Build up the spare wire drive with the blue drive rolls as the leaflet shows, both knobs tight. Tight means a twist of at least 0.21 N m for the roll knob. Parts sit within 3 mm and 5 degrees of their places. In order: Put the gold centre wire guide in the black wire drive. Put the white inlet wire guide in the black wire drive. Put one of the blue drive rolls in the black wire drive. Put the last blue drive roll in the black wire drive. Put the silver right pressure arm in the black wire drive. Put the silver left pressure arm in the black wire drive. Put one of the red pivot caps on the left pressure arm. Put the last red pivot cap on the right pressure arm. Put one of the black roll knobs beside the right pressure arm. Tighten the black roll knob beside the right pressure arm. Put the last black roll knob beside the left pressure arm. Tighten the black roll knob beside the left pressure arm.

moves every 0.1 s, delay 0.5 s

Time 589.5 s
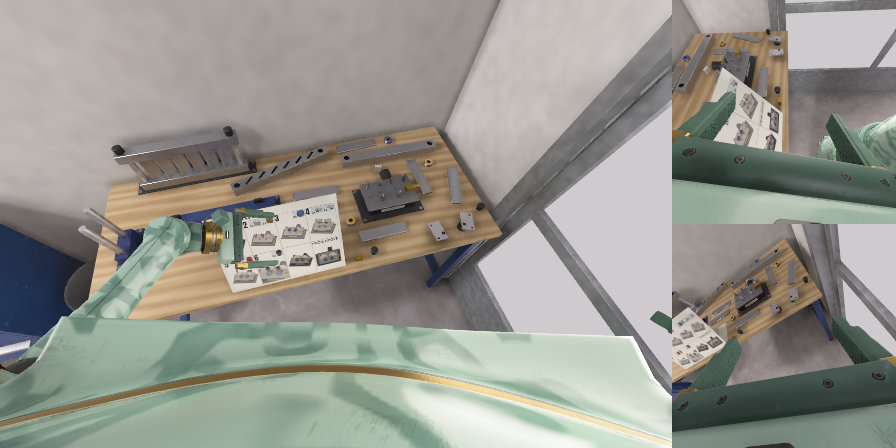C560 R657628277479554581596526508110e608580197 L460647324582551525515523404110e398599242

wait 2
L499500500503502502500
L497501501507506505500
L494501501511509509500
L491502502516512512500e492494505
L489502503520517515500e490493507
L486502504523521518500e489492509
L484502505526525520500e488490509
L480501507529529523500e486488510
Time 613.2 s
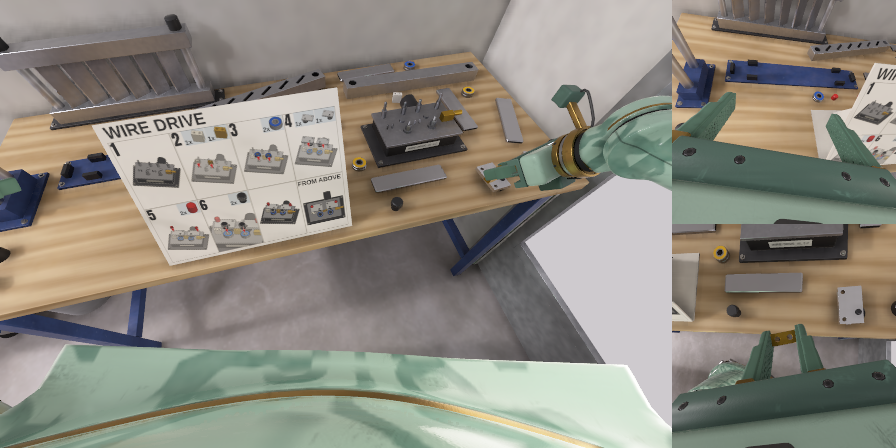C560 R574598337474583549588500547027e630553251 L363576310495557582600500506110e370499208

B529512521
B531513522
B533513523
B533514523
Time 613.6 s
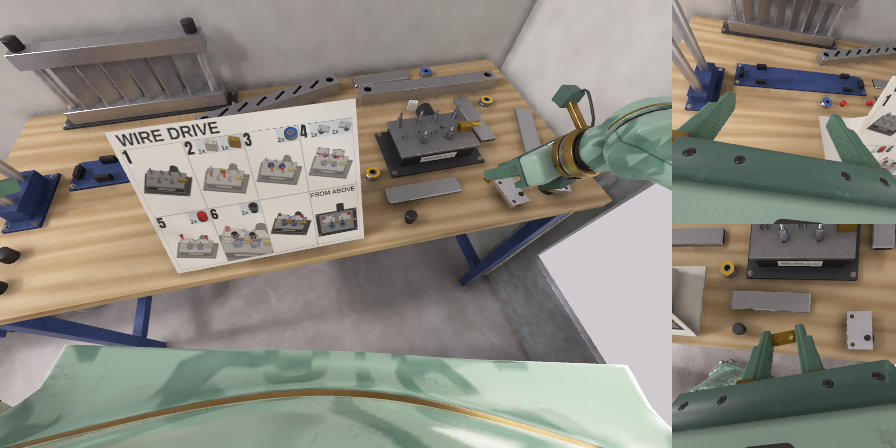C560 R574598337474583549588500547027e630553251 L363576310495557582600500506110e370499208

B533514523
B532513523
B531513522
B531513521
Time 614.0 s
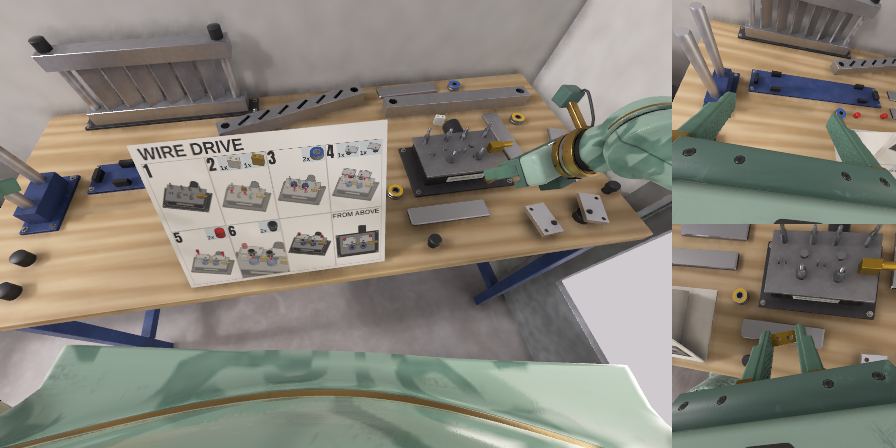C560 R574598337474583549588500547027e630553251 L363576310495557582600500506110e370499208

B528511520
B525510518
B522509516
B520508514
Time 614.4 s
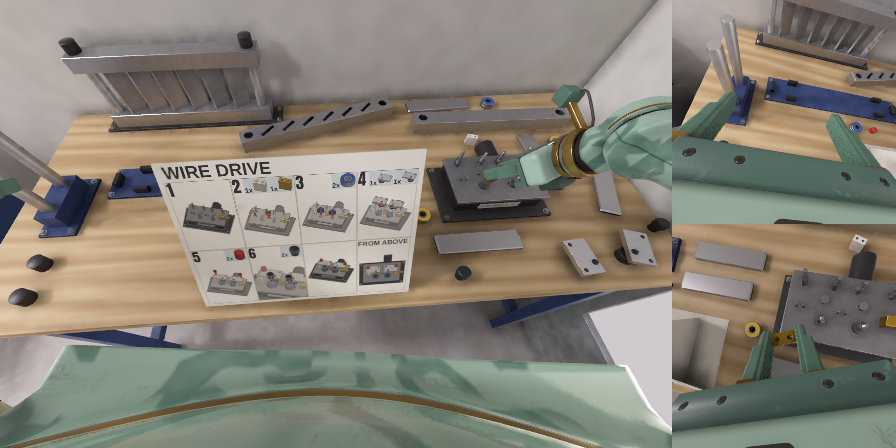C560 R574598337474583549588500547027e630553251 L363576310495557582600500506110e370499208

B516506511
B512505508
B507503505
hold
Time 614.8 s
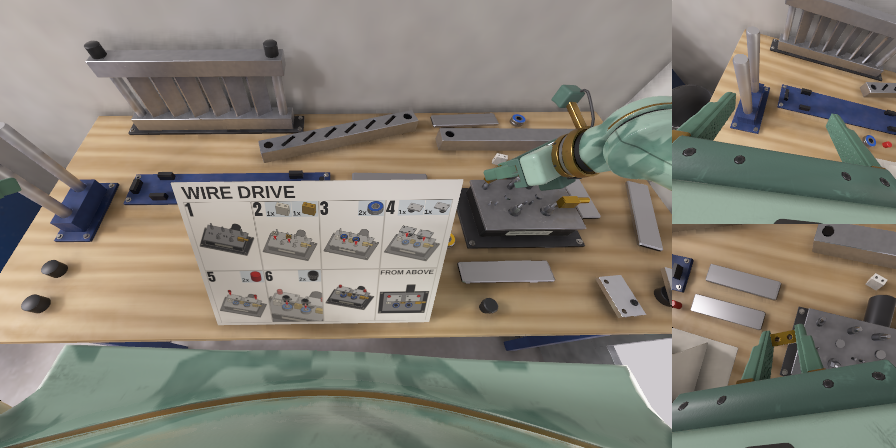C560 R574598337474583549588500547027e630553251 L363576310495557582600500506110e370499208

hold
hold
hold
hold
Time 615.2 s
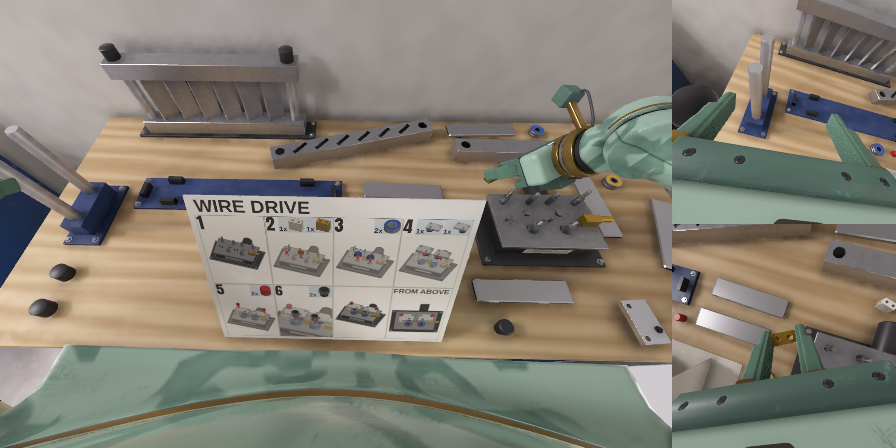C560 R574598336474583549588500547027e630553251 L363576309495557582600500506110e370499208

hold
hold
R514496496500505500500
R529495491500511500500
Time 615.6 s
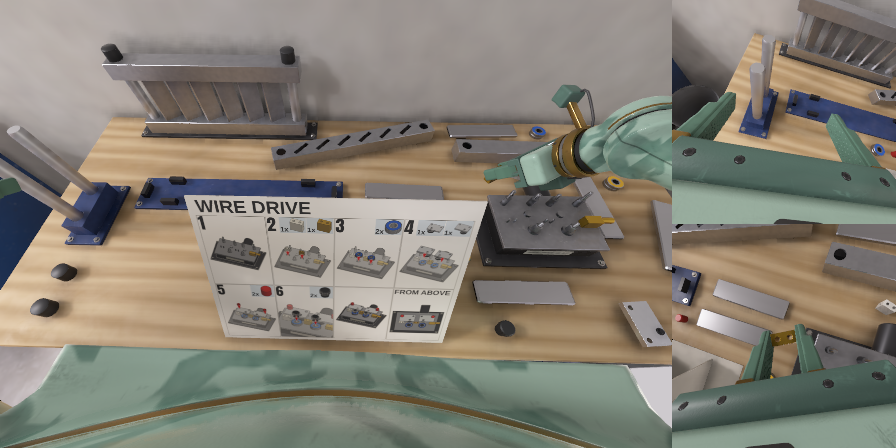C560 R574598337474583549588500547027e630553251 L363576310495557582600500506110e370499208

R539501488500514500500
R543510487500515500500
R545516487500516500500
R544519487500517500500
R542522487500516500500
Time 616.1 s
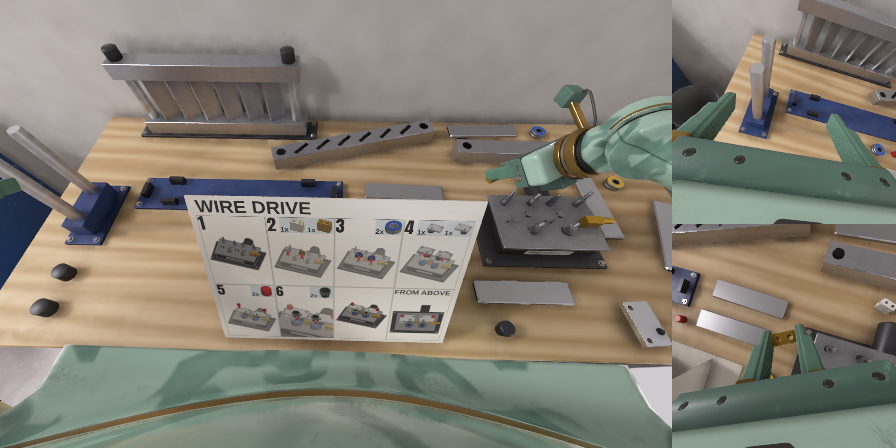C560 R578597335477583550591500542027e633549247 L363576309495557582600500506110e370499208

R539525487500514500500
R530526490501511499500
R520525493500508499500
R510515496
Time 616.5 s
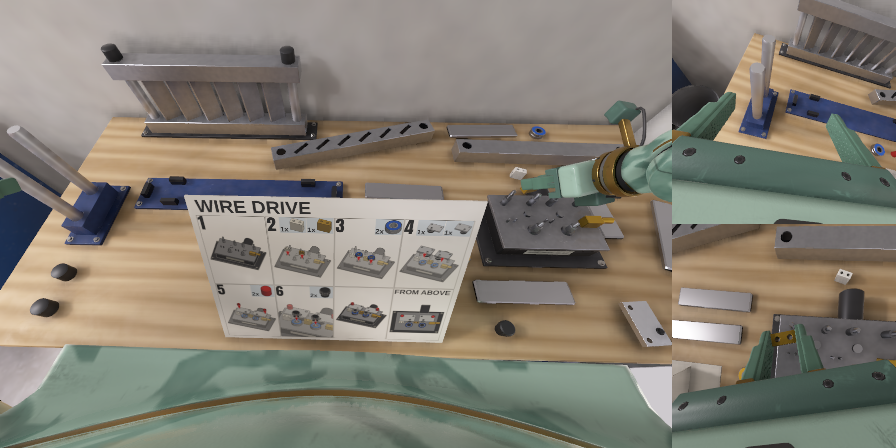C560 R596602330489583555598500520027e636539237 L363576310495557582600500506110e370499208

R503505499500501500500
R500500500
hold
hold
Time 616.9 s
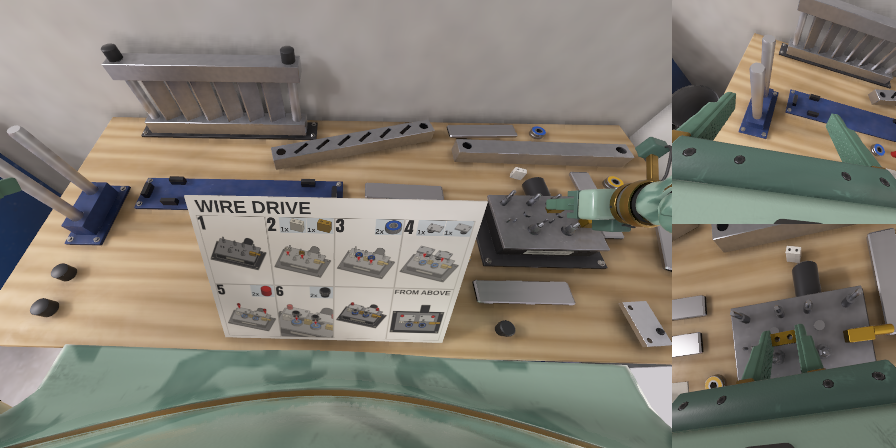C560 R611613326500583556600500501027e636537235 L363576310495557582600500506110e370499208

hold
R499500499
R499501499
R500503500
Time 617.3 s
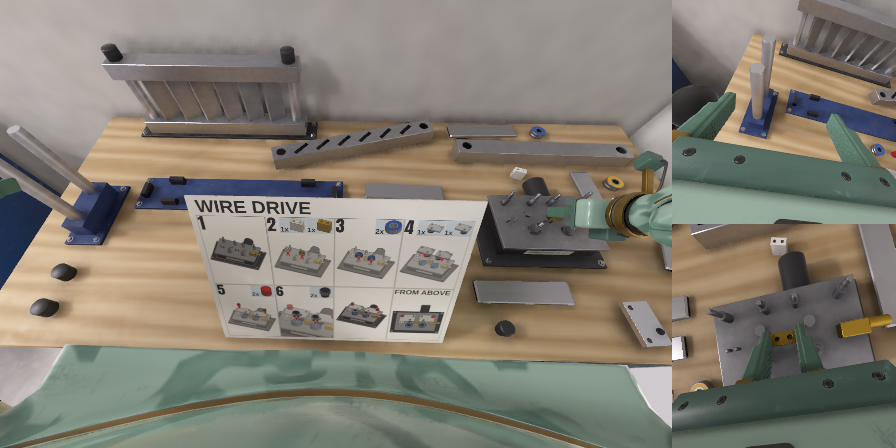C560 R613616325501583556600500499027e636537235 L363576310495557582600500506110e370499208

R500504500
R500505500
R500506499
R500509499
R500510500
R500506500
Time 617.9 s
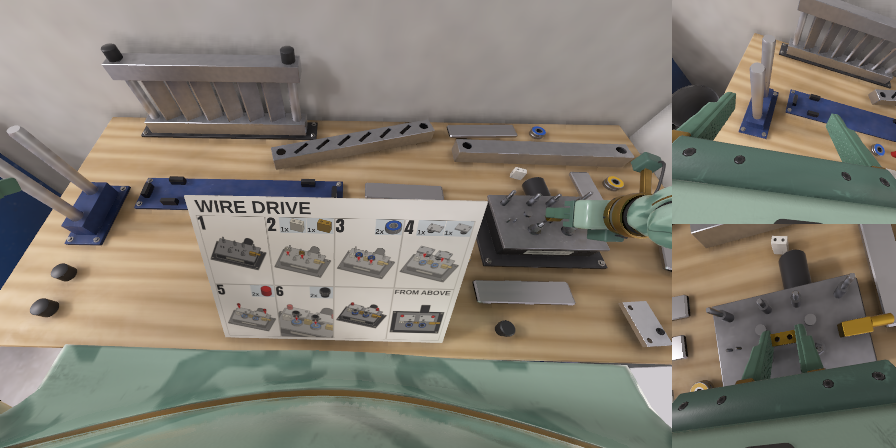C560 R613617325501583556600500499027e636538235 L363576310495557582600500506110e370499208

hold
hold
R500503499500500500511
hold
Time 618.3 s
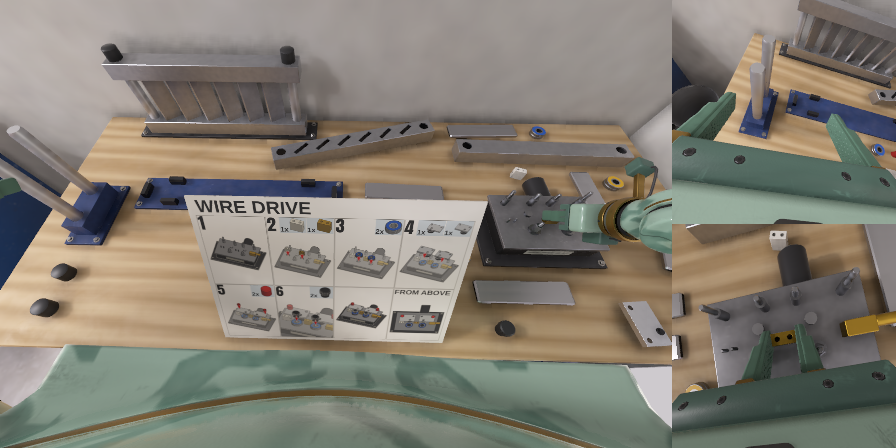C560 R613621325501583556600500499027e636541236 L363576310495557582600500506110e370499208

R500501500
hold
hold
hold
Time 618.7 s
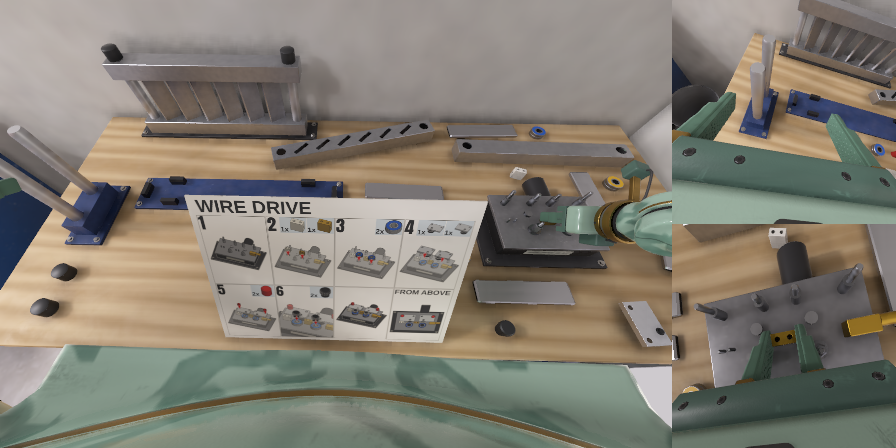C560 R613622325501583556600500499038e636541236 L363576310495557582600500506110e370499208

R500483501
R500468504500501500500
R502471517499504500500
R504484533498508500500
R505497542498510500500
R506505545498510500510
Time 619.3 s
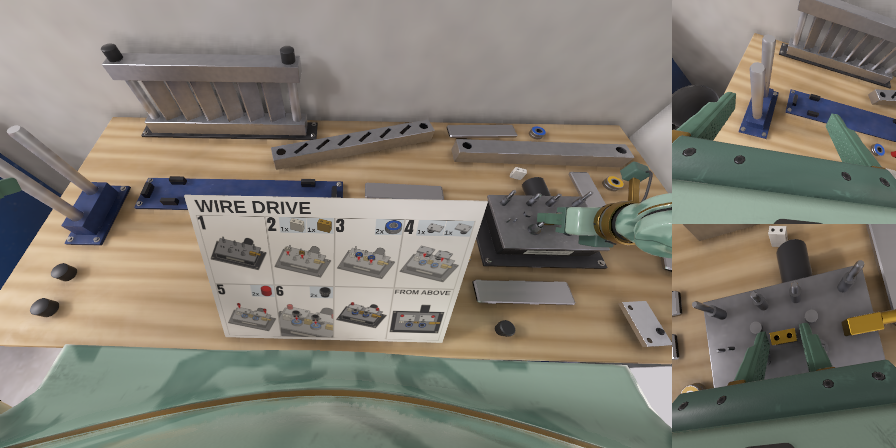C560 R613619325500583556600500499038e636539235 L363576310495557582600500506110e370499208

R505510544498510500500
R505513544498511500500
R505517542498511500500
R504520539498509500500
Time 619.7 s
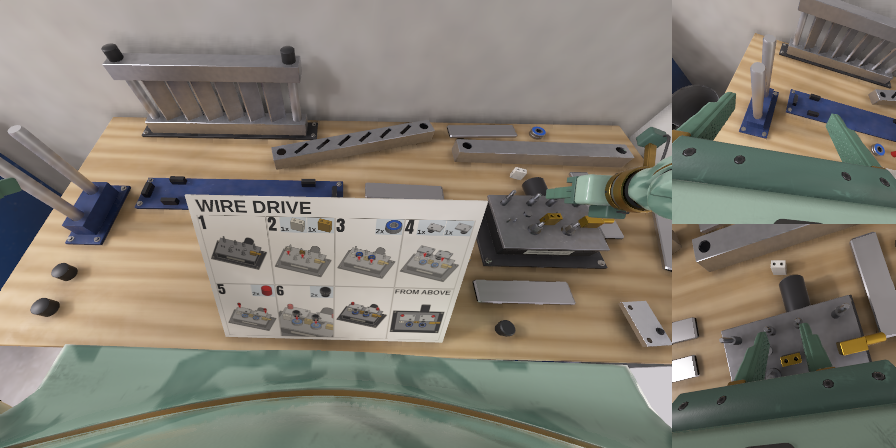C560 R614611337506584554599500489038e634547242 L363576310495557582600500506110e370499208

R504523530499507499500
R503523520500505499500
R502514510
R501504503
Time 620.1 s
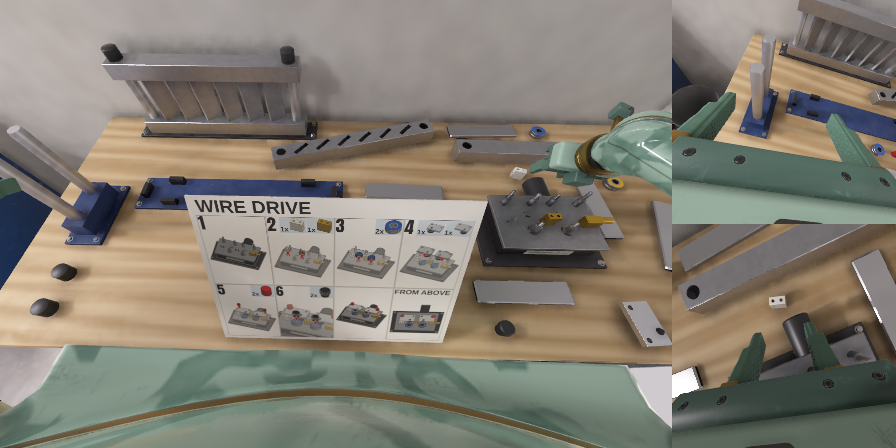C560 R616617357513586549596501474048e624562259 L363576310495557582600500506110e370499208

hold
hold
R501508504500501500500
R502516507
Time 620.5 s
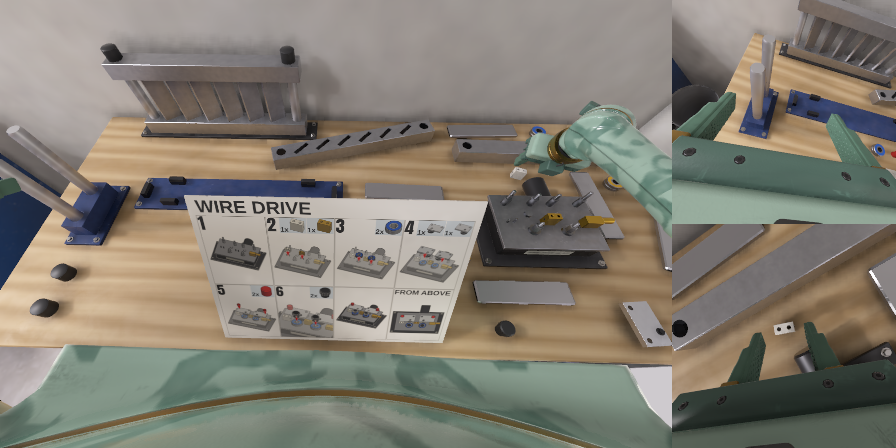C560 R617626367516587547594500467048e615567269 L363576310495557582600500506110e370499208

R501516506
R501513503
R500512500
R500511500
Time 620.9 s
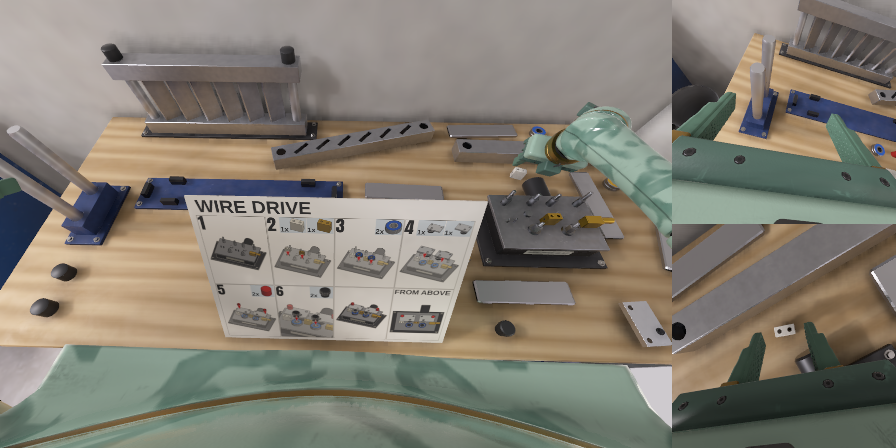C560 R618627367517587547594500466048e614568270 L363576310495557582600500506110e370499208

R500507500
hold
hold
R501499499500500500460
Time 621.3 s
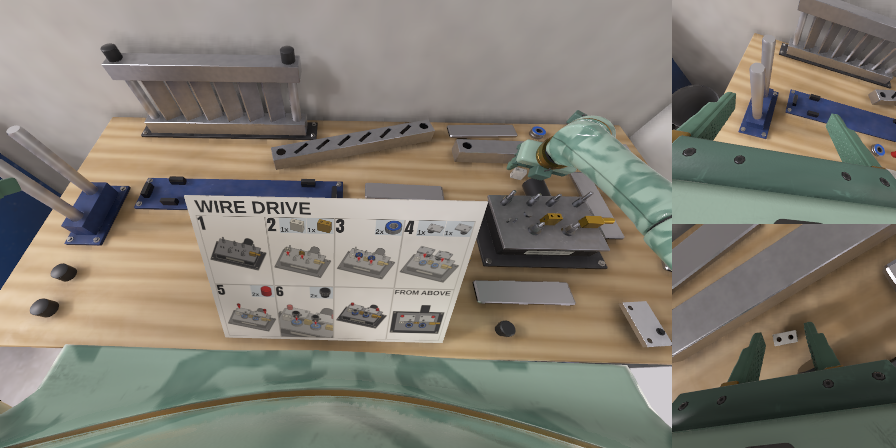C560 R618634369517587547594500466048e610570273 L363576310495557582600500506110e370499208

R501500500500500500460
R500500500500500500467
hold
hold
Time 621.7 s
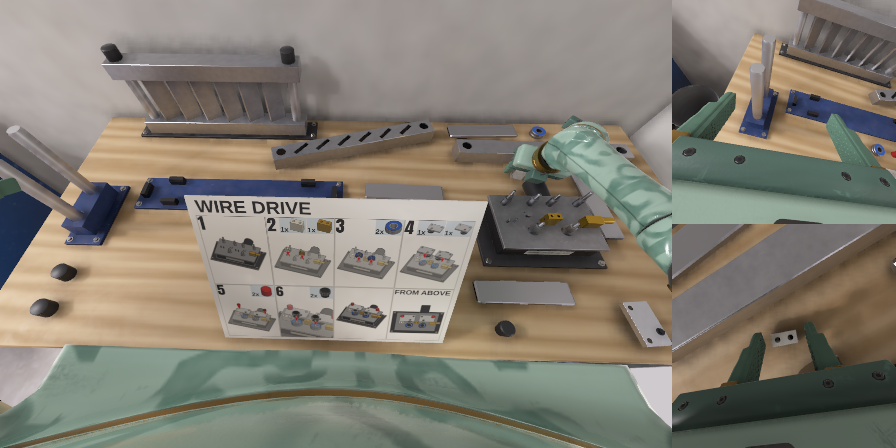C560 R618635369517587547594500466048e610571273 L363576310495557582600500506110e370499208

hold
R500489500
R499477499
R496464493500499500500
R491457484500497500500
R485458474500494500500
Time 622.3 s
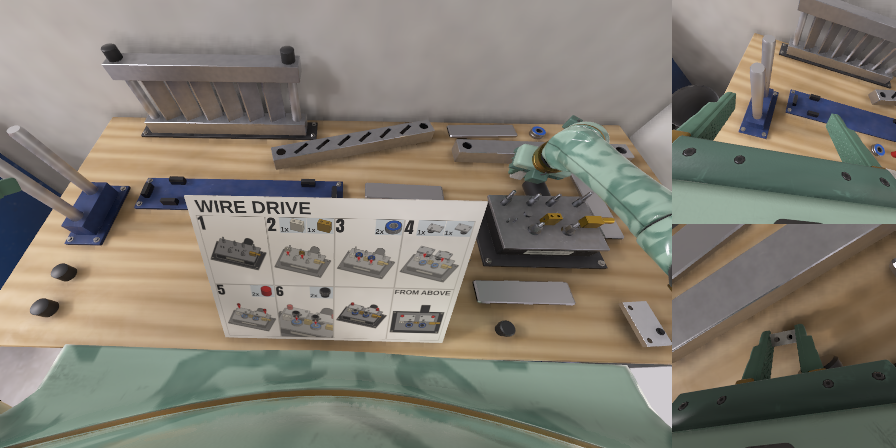C560 R618635369517587547594500466027e610571273 L363576310495557582600500506110e370499208

R481464466500492501500
R477471461499491501500
R475477458499490501500
R474484456499490501500
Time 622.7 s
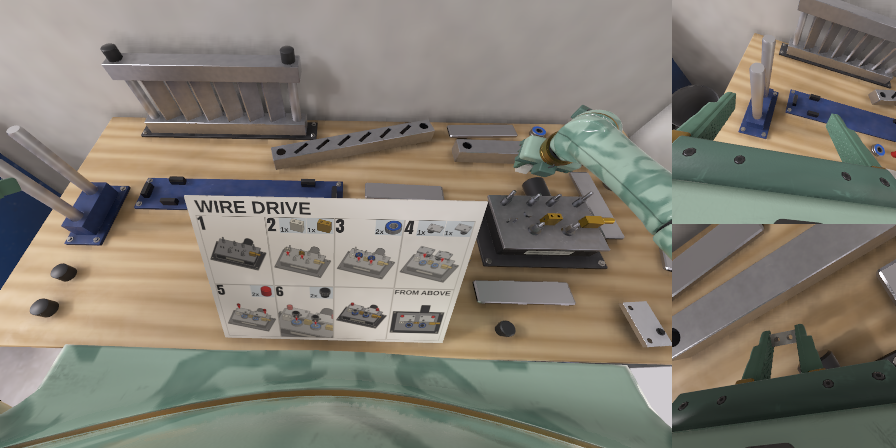C560 R617624367517586547594500467027e617566268 L363576310495557582600500506110e370499208

R474492455499490501500
R474503455499490500500
R475513458500491500500
R481523470500493501500
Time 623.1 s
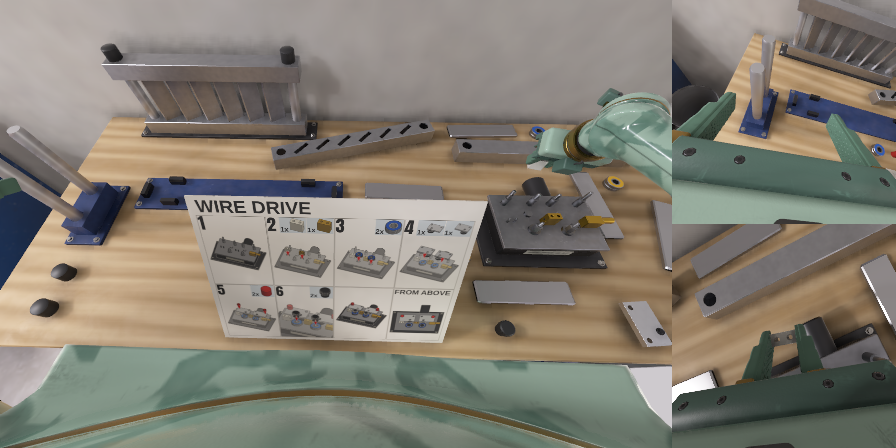C560 R608609352511586549598500478027e627557255 L363576310495557582600500506110e370500208

R490528483499496501500
R495520492
R498507497500499500500
hold
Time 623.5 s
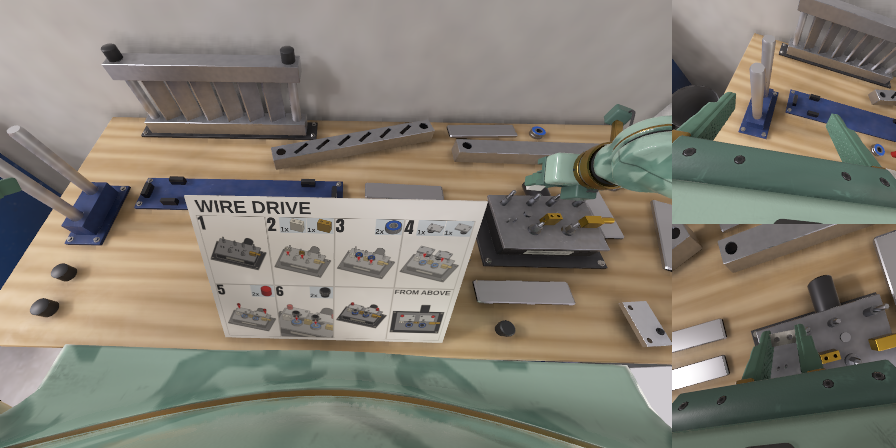C560 R597608332504586550600499493027e633549243 L363576310495557582600500506110e370499208

hold
R501501500
R501501500500499501500
R500502499
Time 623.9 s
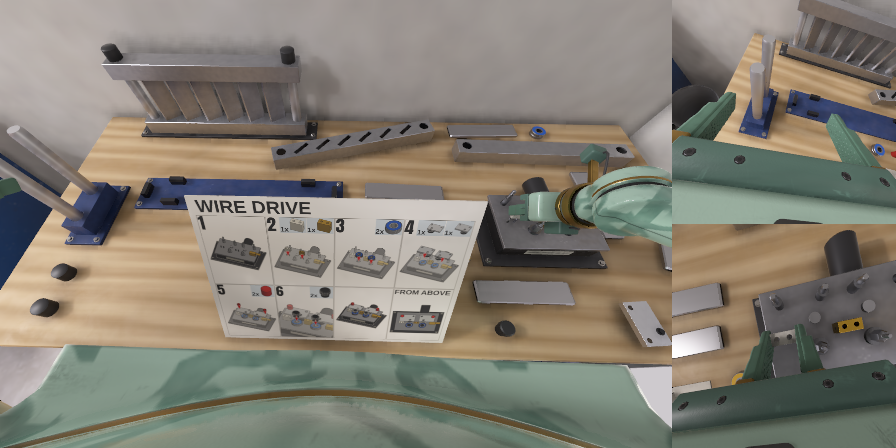C560 R593617325501587550600500498027e633550241 L363576310495557582600500506110e370499208

R500504499
R500506500
R500507500
R500509500
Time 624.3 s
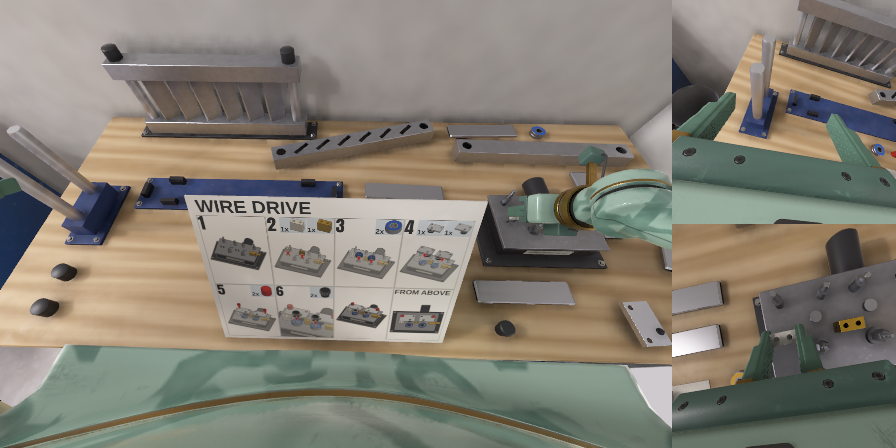C560 R593617325501587550600500499027e633550241 L363576310495557582600500506110e370499208

R500510499
R500506499
hold
hold
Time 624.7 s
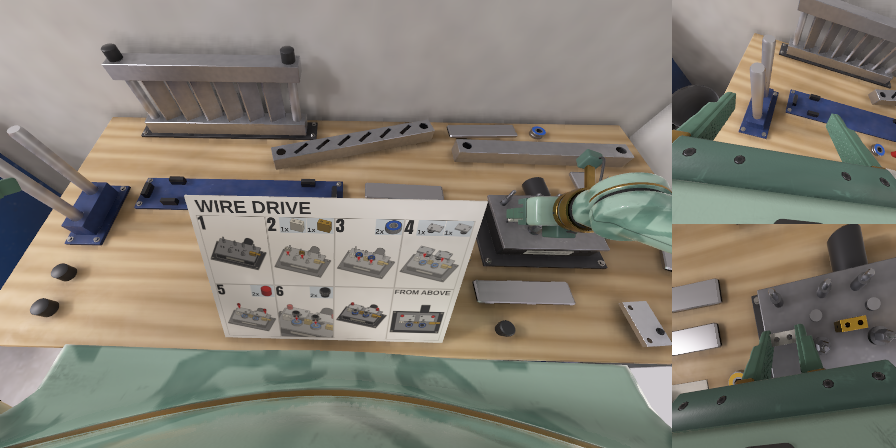C560 R593619325500587550600501499027e633551241 L363576310495557582600500506110e370499208

R500502499500500500515
hold
hold
hold
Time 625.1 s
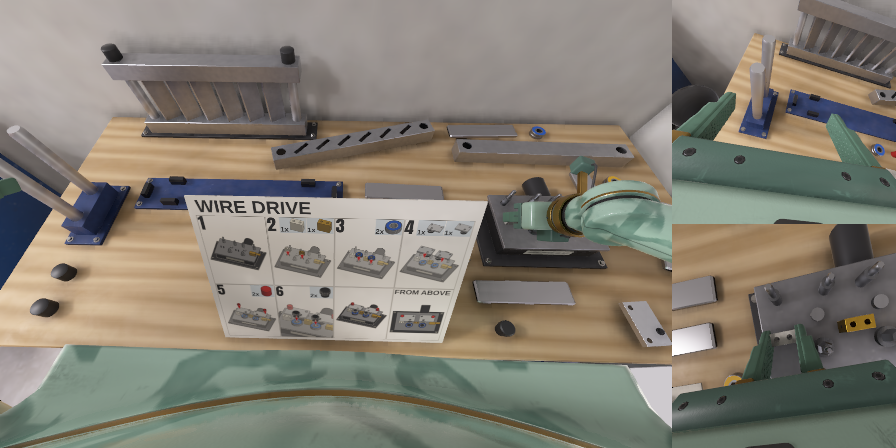C560 R593622325500586551600500499027e633552241 L363576310495557582600500506110e370499208

hold
hold
hold
R500482500 L512492509500505500500
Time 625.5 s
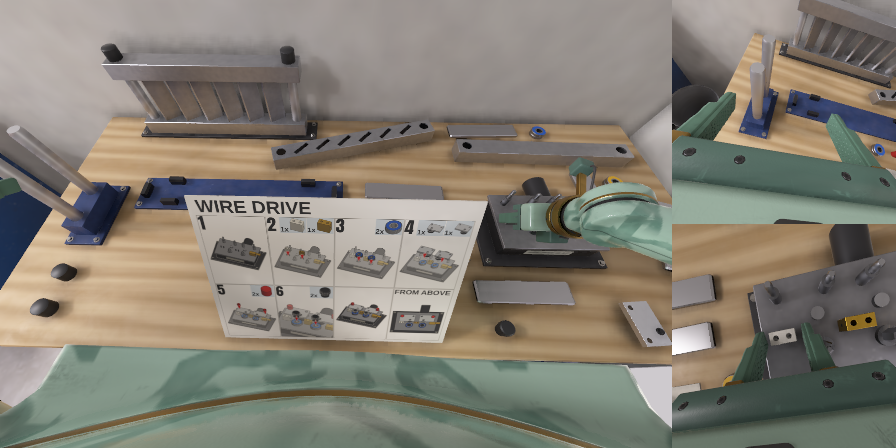C560 R593622325500586550600500499042e633552241 L363576310495557582600500506110e370499208

R501464503 L524487518501510500500
R506459513504500500500 L534497523501514500500
R511462525510501500500 L540510525501517500500
R514466534513501500500 L543518523502518500500
R517470539515501499500 L545521521502518499460
R519474541517501499500 L545524517501518499460
R519480541517501499500 L546526514501518500465
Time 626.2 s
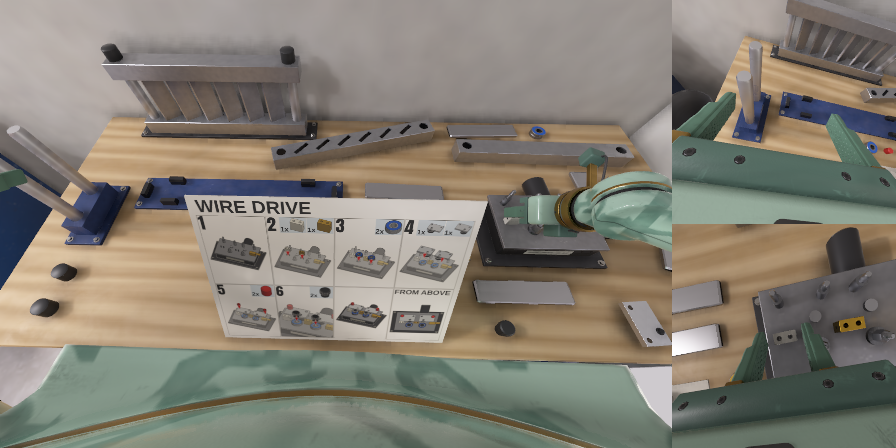C560 R593613326500586551600500499042e634547241 L370573315503556582600500496110e368500213

R518492538516501499500 L546526511502517500500
R515503531513501500500 L545527508501516499500
R508504517508500500500 L545528505501516499500
R502501505 L545528502501516499500
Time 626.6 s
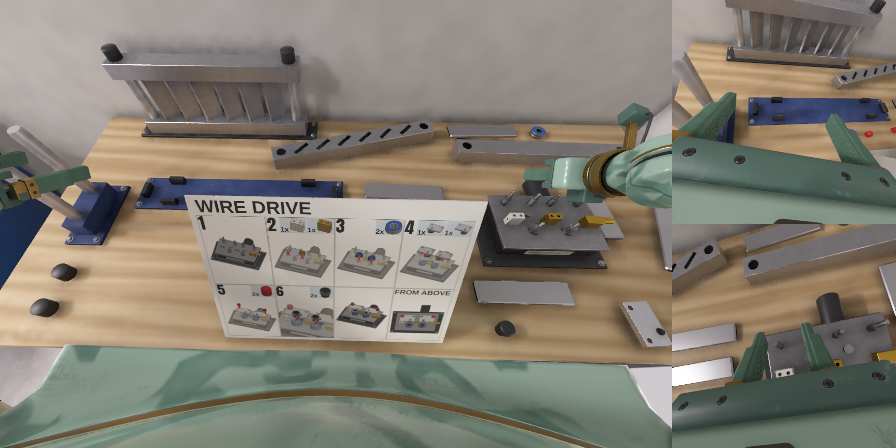C560 R600599342501574567600500498042e634547242 L389582325526555580595500469080e362513224

L545528499501516499500
L544529497501515499500
L543530496501515499500
L542531494500514499500e509530524
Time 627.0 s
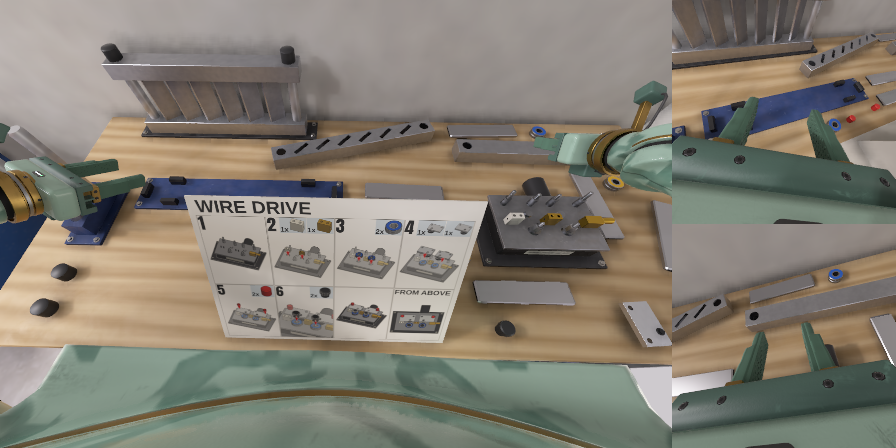C560 R607596356502559581600501497042e632553245 L409594329546553571584500446061e359528235

L542531492500514499500e512531524
L540531492501513499500
L532531491500510500500
L522526493500507500500
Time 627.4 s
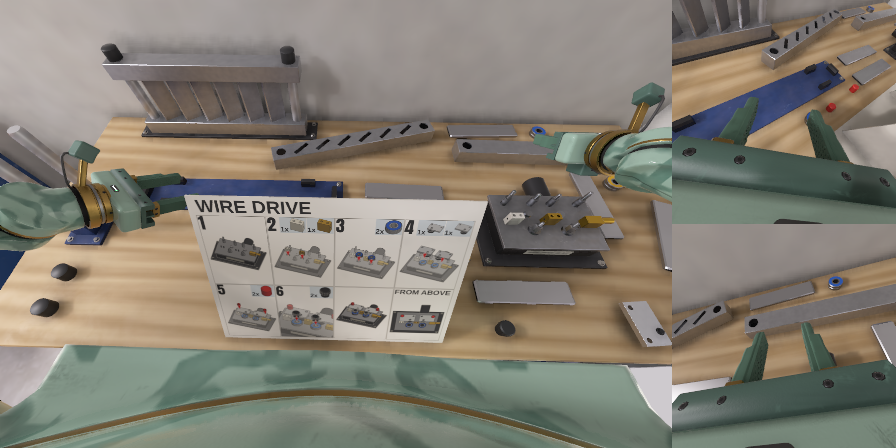C560 R607596357502557582600500497042e632553245 L429607329562551559569500427061e361543246

L511515496500504500500
hold
hold
hold
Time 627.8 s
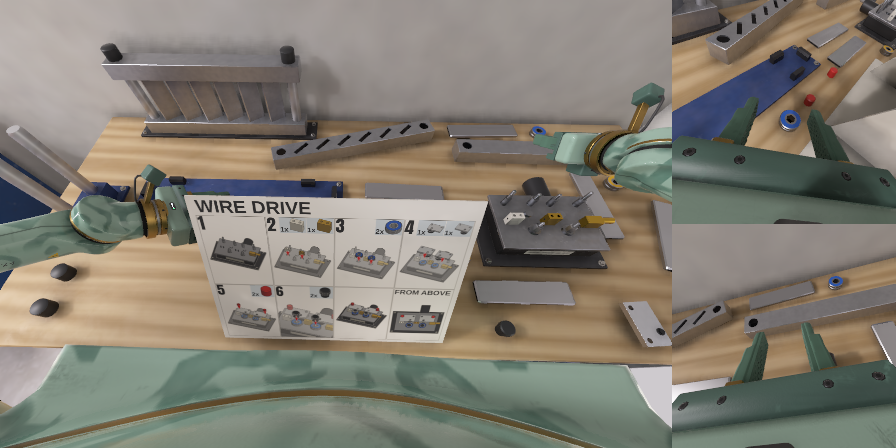C560 R607596357502558582600500497042e632553245 L447621326574550545552500415061e367557255

L500500500
R500500500 L502504501
L505512504
L506517505
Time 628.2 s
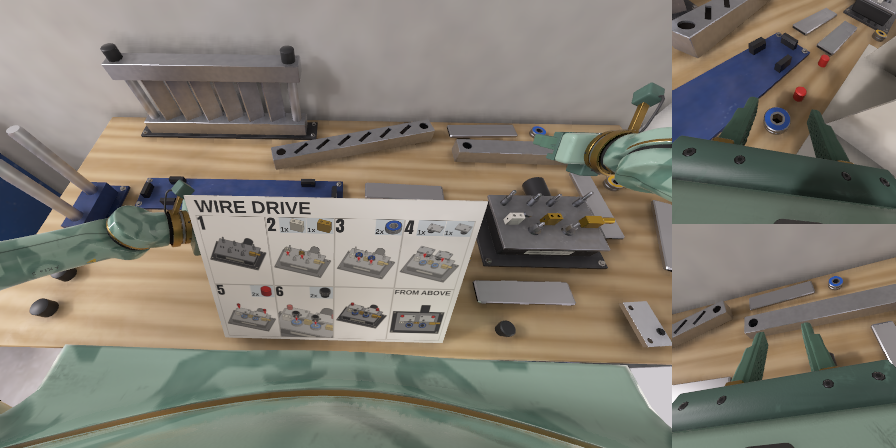C560 R607596357502557582600500497042e632553245 L452626325576550542548500412061e368561256

L505517504
L504515502
L502513501
L501509500
L500504500
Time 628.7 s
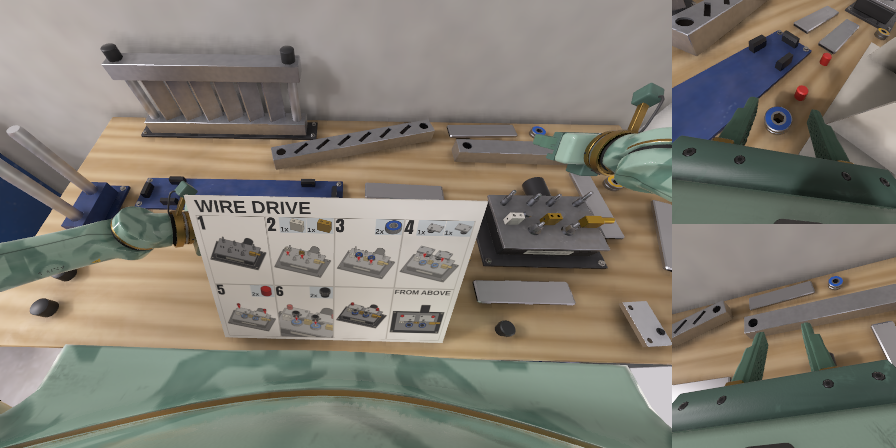C560 R607596357502557582600500497042e632553246 L453630326576550542548500412061e371565258

hold
hold
L500499499500500500460
L500499500500500500460
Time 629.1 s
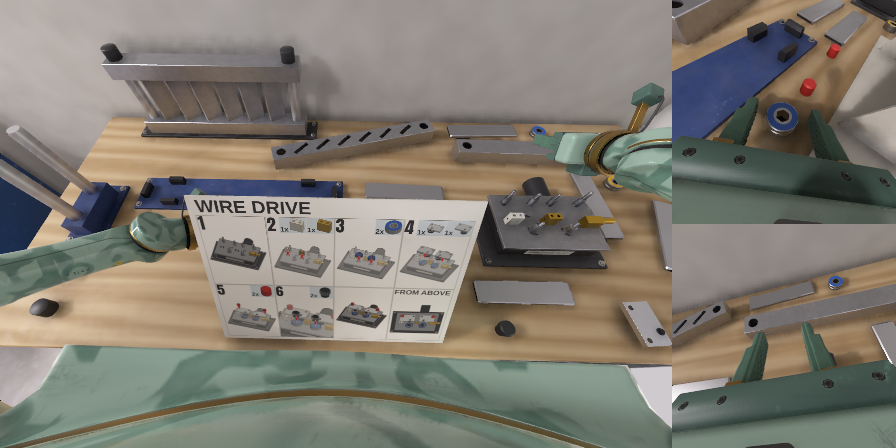C560 R607596357502557582600500497042e631553246 L455637327576550541548500412061e374569258

L500500500500500500460
hold
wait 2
L500499499500500500460
L500499500500500500490
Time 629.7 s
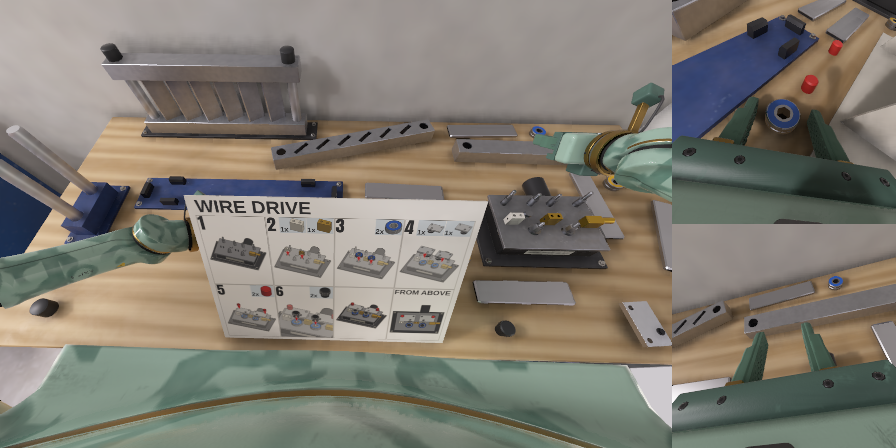C560 R607596357502557582600500497042e632553245 L455637327576550542548500412061e374570258

L500499500500500500490
L500499500500500500490
hold
hold
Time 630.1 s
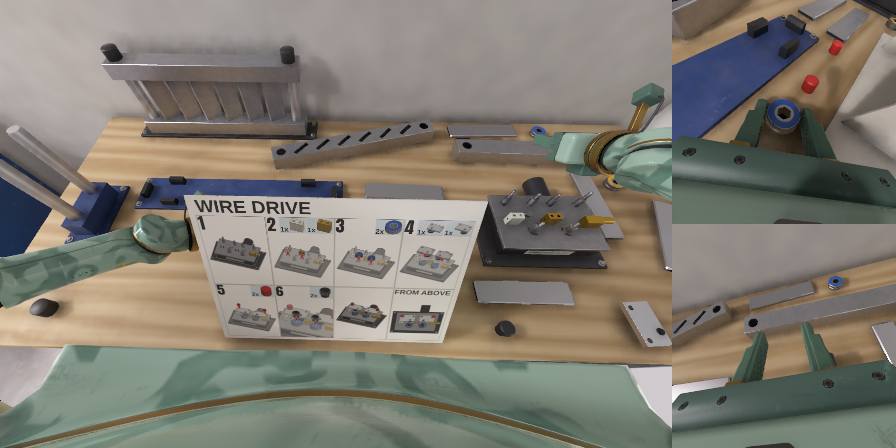C560 R607596357502557582600500497042e631553246 L455637327576550542548500412039e374570258

hold
hold
L500481499
L501463500
L502454505
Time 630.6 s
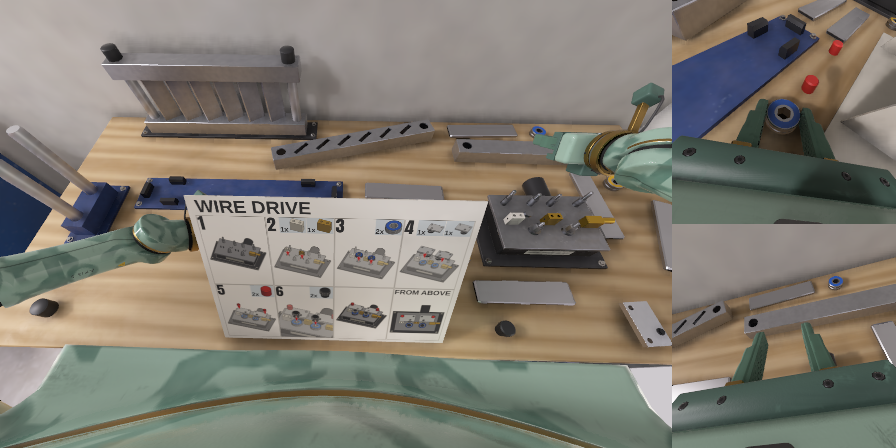C560 R607596357502557582600500497042e632553245 L455637327576550541548500412039e374569258

L504452510
L506452513
L506451513
L506451512e498464512
L506451511e499467509
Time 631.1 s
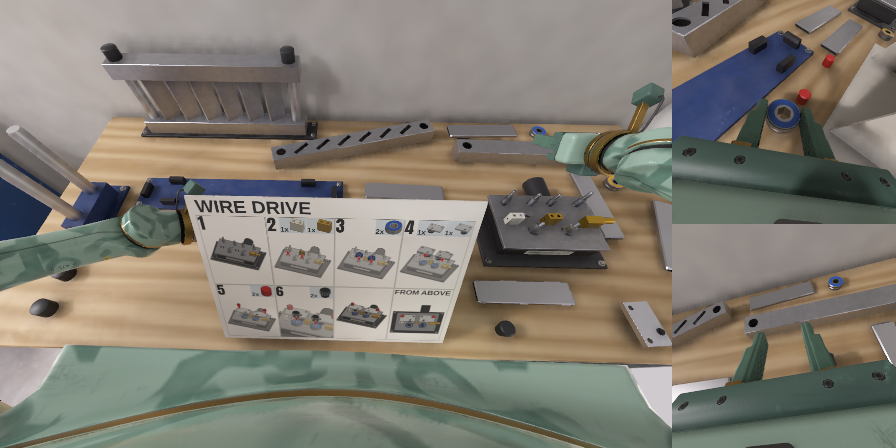C560 R607596357502557582600500497042e632553246 L455624328576550542548500412039e370559261

L506451511e500469507
L506450510e500472504
L506450509e500477501
L505451507501501499500e500479500
